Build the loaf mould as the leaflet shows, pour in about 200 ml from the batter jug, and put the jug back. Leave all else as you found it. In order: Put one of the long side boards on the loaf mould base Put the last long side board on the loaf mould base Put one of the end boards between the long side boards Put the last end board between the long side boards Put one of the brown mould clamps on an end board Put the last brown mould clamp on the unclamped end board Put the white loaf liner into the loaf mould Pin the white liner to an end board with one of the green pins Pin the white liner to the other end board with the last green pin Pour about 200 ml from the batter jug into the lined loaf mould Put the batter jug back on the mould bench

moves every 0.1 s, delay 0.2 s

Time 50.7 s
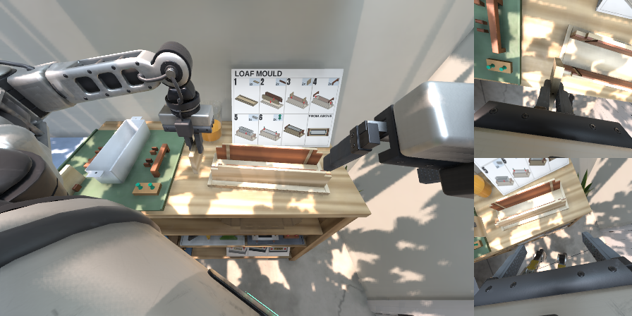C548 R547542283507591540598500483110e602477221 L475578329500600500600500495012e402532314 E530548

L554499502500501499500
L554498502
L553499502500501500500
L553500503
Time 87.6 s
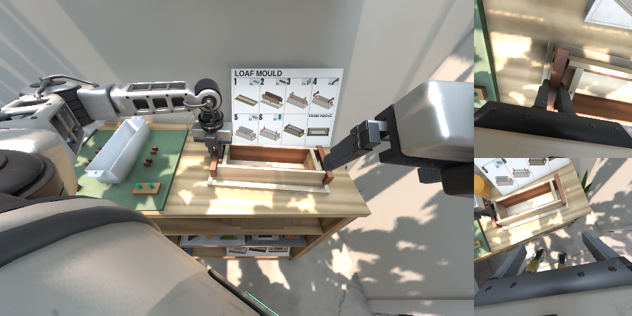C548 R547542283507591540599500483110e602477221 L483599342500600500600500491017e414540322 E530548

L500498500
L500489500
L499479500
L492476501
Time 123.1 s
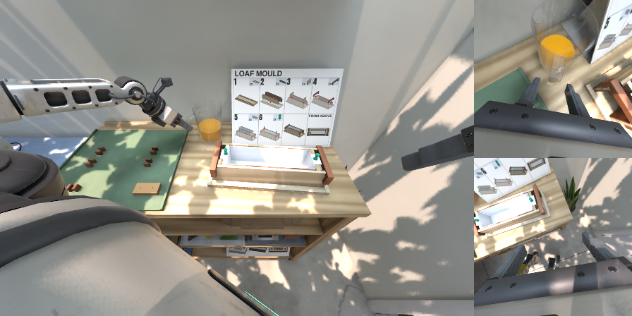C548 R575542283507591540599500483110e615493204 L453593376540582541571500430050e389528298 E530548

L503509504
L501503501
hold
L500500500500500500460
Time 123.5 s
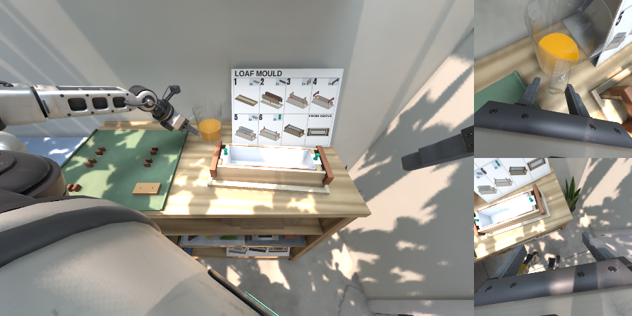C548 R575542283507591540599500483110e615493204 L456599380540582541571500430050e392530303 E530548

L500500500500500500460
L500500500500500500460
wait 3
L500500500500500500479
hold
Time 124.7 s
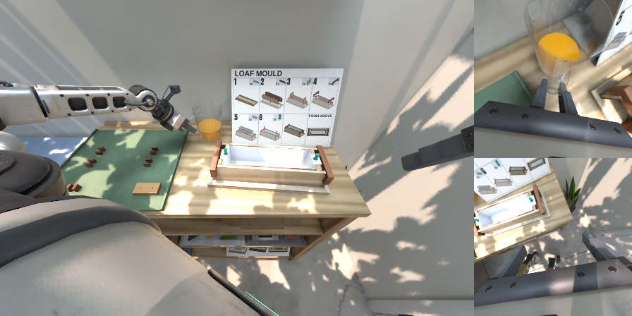C548 R575542283507591540599500483110e615493204 L455598379539583540571500430022e392530302 E530548

L500486500
hold
hold
hold
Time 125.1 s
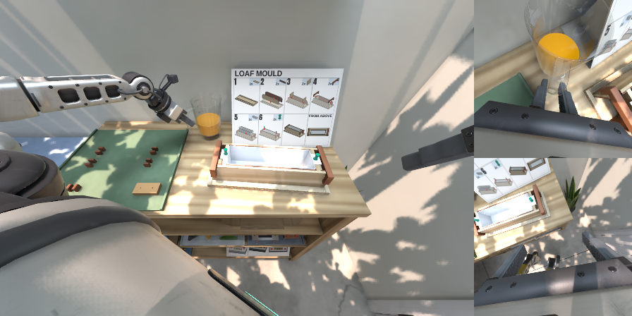C548 R575542283507591540599500483110e615493204 L456591379539583540571501430022e391529301 E530548

L500488500502500498500
L500478499
L502470495501499498500
L505468489499498500500
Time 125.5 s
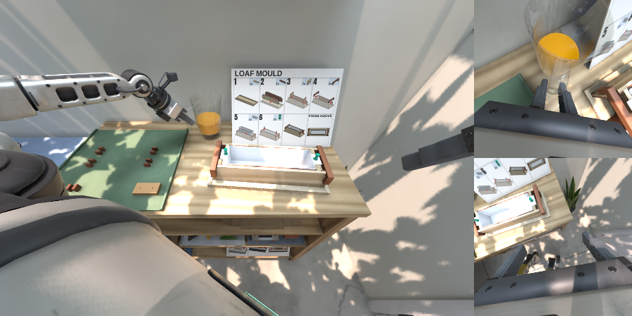C548 R575542283507591540599500483110e615493204 L456588379539583540571500430022e391529301 E530548

L511466480498496501500
L515467472497494501500
L517470467496493501500
L519472465496493502500
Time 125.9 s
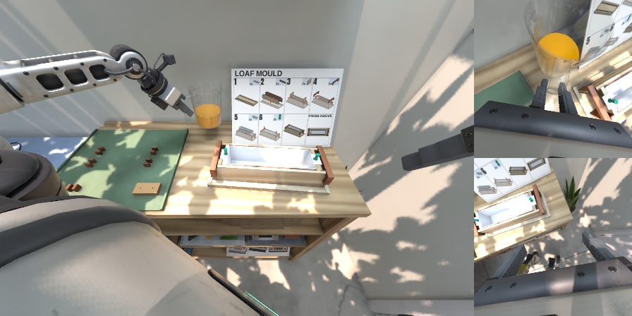C548 R575542283507591540599500483110e615493204 L459574372535585539575500433022e390527299 E530548

L520473463496493502500
L520473463495493502500
L521473463495493502500
L522475463495492502500e518499523
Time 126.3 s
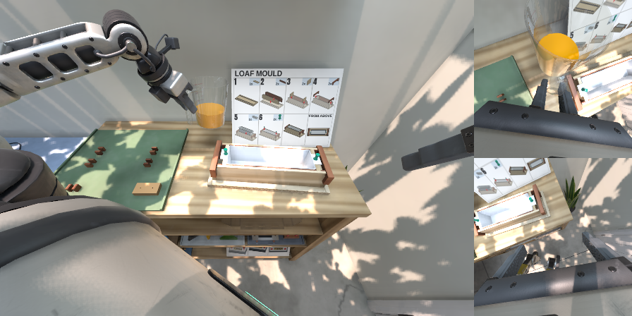C548 R575542283507591540599500483110e615493204 L467562357526590535582499443022e391527300 E530548

Re499498500 L524478463495492502500e522496527
L525481464495492502500e527494528
L526484464494492502500e534492530
L529487463494492502500e539491531
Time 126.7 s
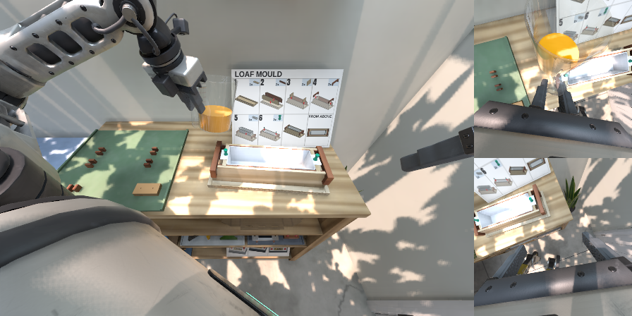C548 R575542283507591540599500483110e615492204 L476553340517594530588498453022e398527310 E530548

L533491464494492502500e542486529
L535496464493492501500e545479523
L536501465493492501500e542474517
L535505466494492501500e543478514
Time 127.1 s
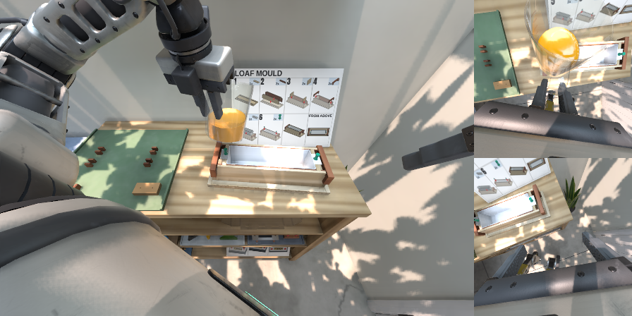C548 R575542283507591540599500483110e615492204 L489548325510597521594498465022e415522324 E530548

L535509468495492501500e547488513
L536512469494493501500e549494511
L537513469494493501500e549496508
L536513469495493501500e548498505
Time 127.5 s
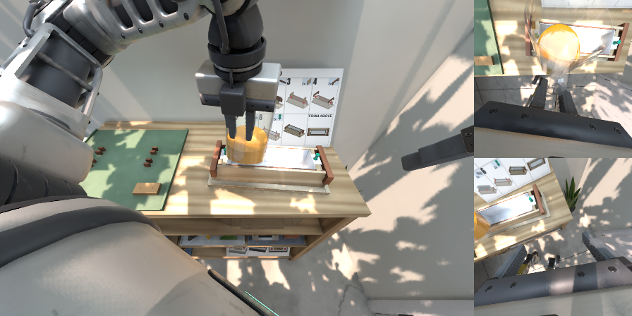C548 R575542283507591540599500483110e615492204 L505551310505599511597498477022e435514331 E530548

L531515472495493501500e542502502
L525517477496494500500e533505500
L518520484497496500500e523508500
L512522490499498500500e516509500
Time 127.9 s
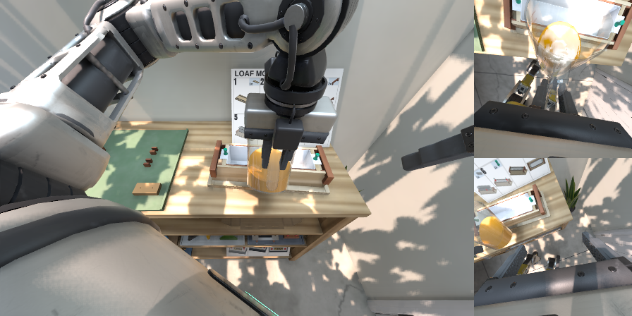C548 R575542283507591540599500483110e615492204 L519559297502600502599498488022e456514333 E530548

L506520495500499500500e509509500
L501515498e502508501
L499507500e501504500
L499501500
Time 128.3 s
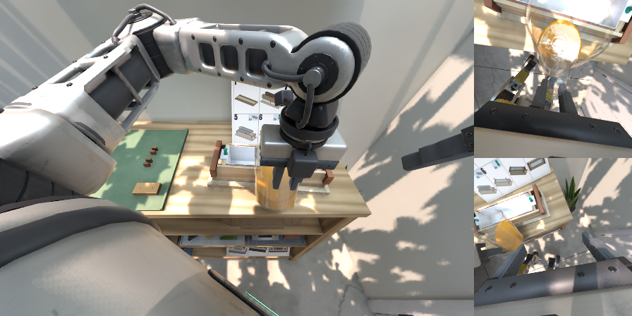C548 R575542283507591540599500483110e615492204 L524567293502600499600498491022e463518333 E530548

hold
hold
hold
hold
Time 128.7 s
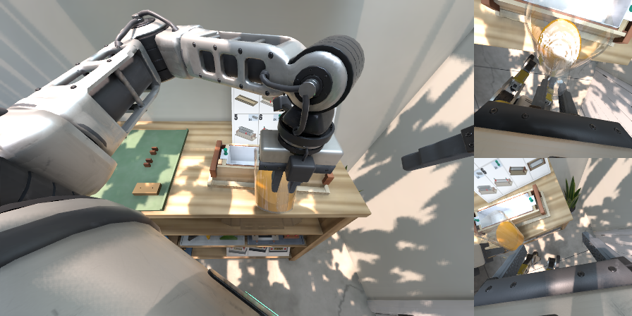C548 R575542283507591540599500483110e615492204 L524570293502600499600498492022e463520334 E530548

hold
hold
hold
hold
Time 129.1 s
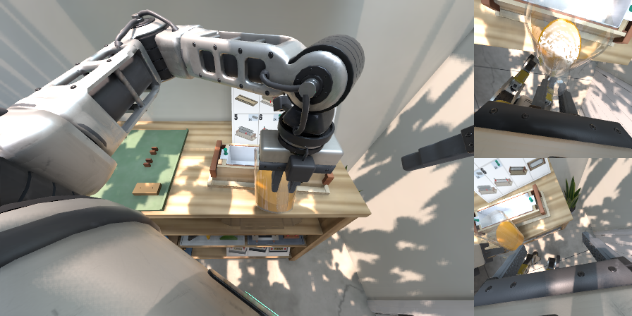C548 R575542283507591540599500483110e615492204 L524570293502600499600498491022e463520334 E530548

hold
hold
hold
hold
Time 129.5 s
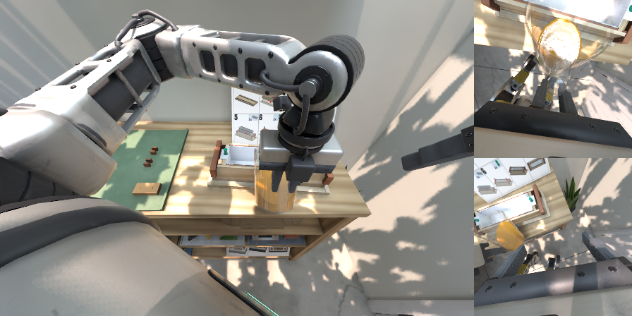C548 R575542283507591540599500483110e615492204 L524570293502600499600498491022e463520334 E530548

hold
hold
hold
hold
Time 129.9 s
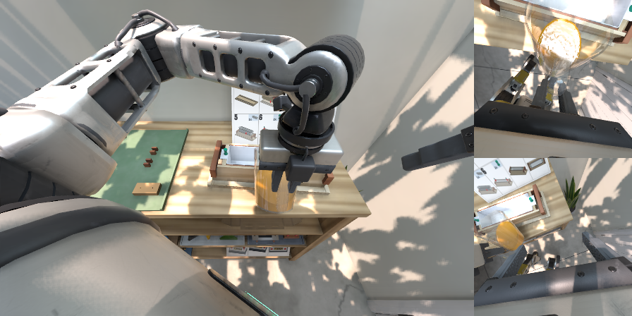C548 R575542283507591540599500483110e615492204 L524570293502600499600498491022e463520334 E530548

hold
hold
hold
hold
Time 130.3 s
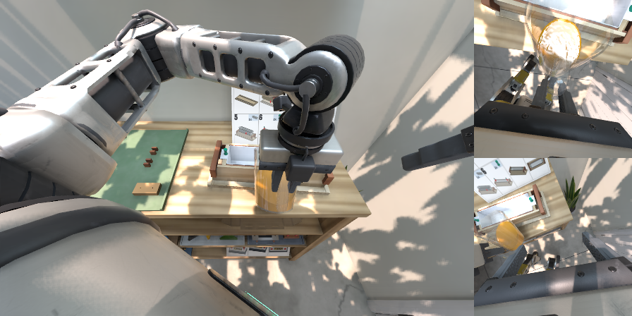C548 R575542283507591540599500483110e615492204 L524570293502600499600498491022e463520334 E530548

hold
hold
hold
hold
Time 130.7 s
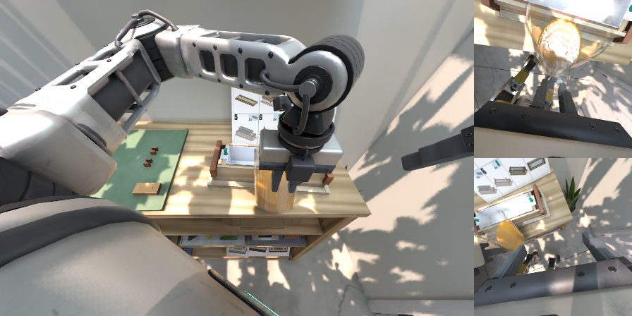C548 R575542283507591540599500483110e615492204 L524570293502600499600498491022e463520334 E530548

hold
hold
hold
hold
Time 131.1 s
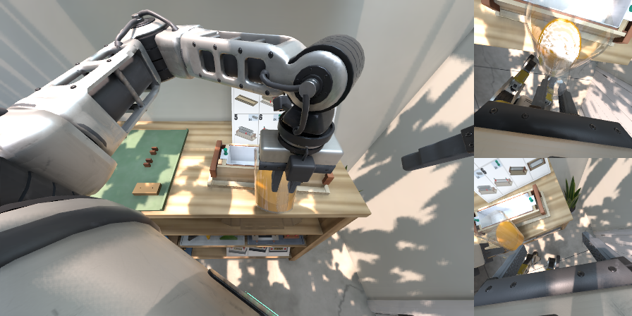C548 R575542283507591540599500483110e615492204 L524570293502600499600498491022e463520334 E530548

hold
hold
hold
hold
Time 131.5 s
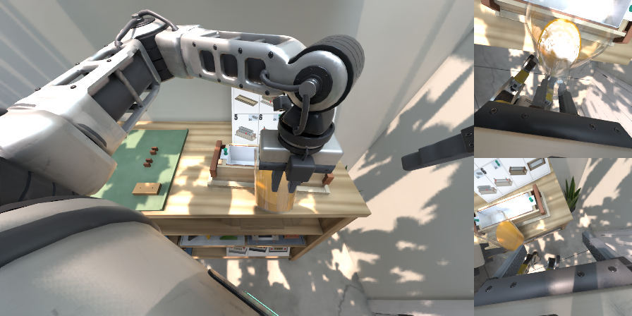C548 R575542283507591540599500483110e615492204 L524570293502600499600498491022e463520334 E530548

hold
hold
hold
hold
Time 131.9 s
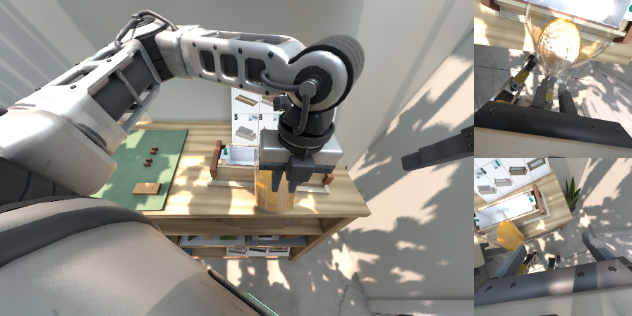C548 R575542283507591540599500483110e615492204 L524570293502600499600498491022e463520334 E530548

hold
hold
hold
hold
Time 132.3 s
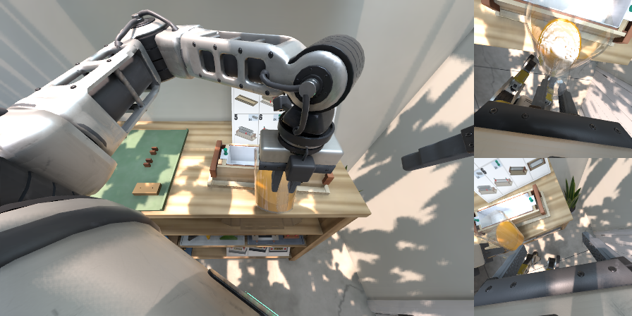C548 R575542283507591540599500483110e615492204 L524570293502600499600498491022e463520334 E530548

hold
hold
hold
hold
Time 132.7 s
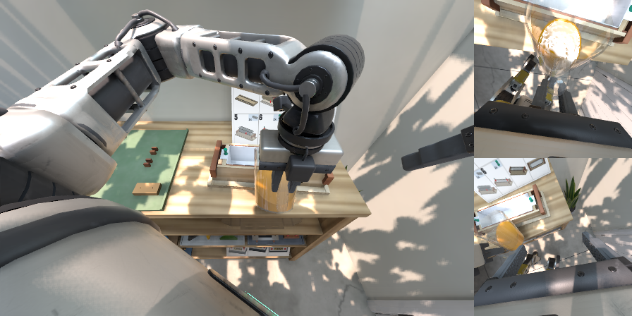C548 R575542283507591540599500483110e615492204 L524570293502600499600498491022e463520334 E530548

hold
hold
hold
hold
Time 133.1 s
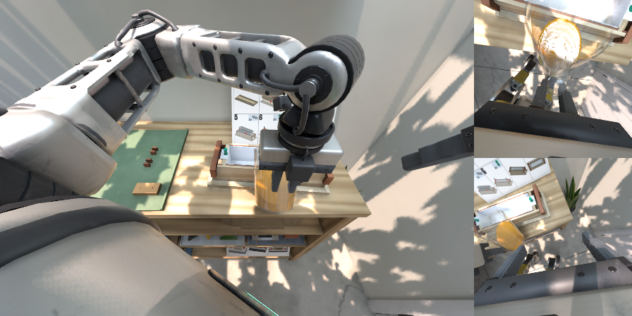C548 R575542283507591540599500483110e615492204 L524570293502600499600498491022e463520334 E530548

hold
hold
hold
hold
